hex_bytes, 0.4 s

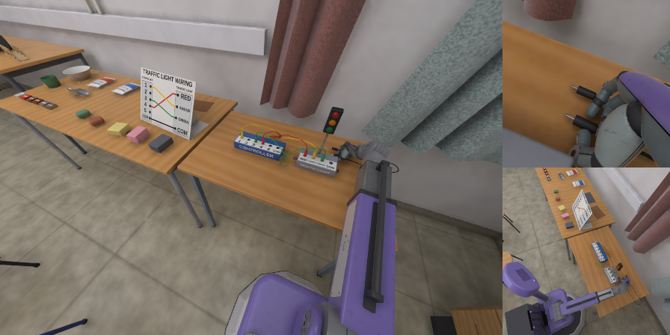R 437 613 612, -35 92 19, 42 -3 91, 5, tips 17 30 104, 18 65 105, 6 36 87, -9 31 78, -18 32 70. Base. Head 23 49. Camera 610, 0 75 66, 100 0 0

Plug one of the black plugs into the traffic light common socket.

7FE7FB804800800800FFF7FF8467FE8077BC7F1800800800800800800800800800800800800800800
